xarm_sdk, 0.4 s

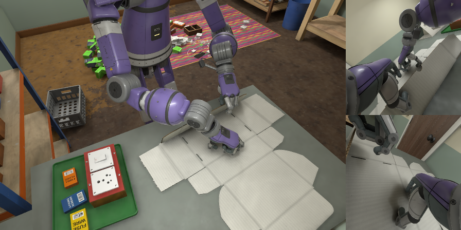R 541 -27 -1, 1 0 -100, 66 75 0, 30, tips 15 16 107, 16 79 107, 6 44 74, -10 40 66. L 433 61 66, 24 -11 -96, -88 39 -26, 28, tips 16 -17 106, 16 -78 108, 6 -44 74, -10 -41 66. Base. Camera 820 -409 677, -58 35 -74, 54 84 -3
right.set_servo_cartesian([541.3, -27.3, -0.9, 179.8, 0.3, 138.7])
right.set_gripper_position(265)
right.move_thumb(15.3, 16.3, 106.7)
right.move_index(15.8, 78.7, 107.4)
right.move_middle(6.2, 43.6, 74.2)
right.move_ring(-10.1, 40.4, 66.1)
left.set_servo_cartesian([433.2, 61.1, 66.0, -164.8, 0.0, -114.1])
left.set_gripper_position(251)
left.move_thumb(16.2, -17.4, 106.3)
left.move_index(16.0, -77.8, 107.7)
left.move_middle(6.2, -43.8, 74.3)
left.move_ring(-10.1, -40.5, 66.2)
base.move(0.0, 0.0, 0.0)

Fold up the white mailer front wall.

right.set_servo_cartesian([537.8, -29.8, -14.0, 180.1, -0.1, 138.8])
right.set_gripper_position(280)
right.move_thumb(18.3, 13.2, 107.7)
right.move_index(16.8, 74.6, 107.4)
right.move_middle(6.2, 42.8, 74.3)
right.move_ring(-10.1, 40.4, 66.5)
left.set_servo_cartesian([465.9, 58.7, 42.1, -170.6, 0.0, -114.1])
left.set_gripper_position(243)
left.move_thumb(15.6, -17.8, 105.1)
left.move_index(15.5, -77.0, 108.5)
left.move_middle(6.2, -43.7, 74.9)
left.move_ring(-10.1, -40.5, 66.1)
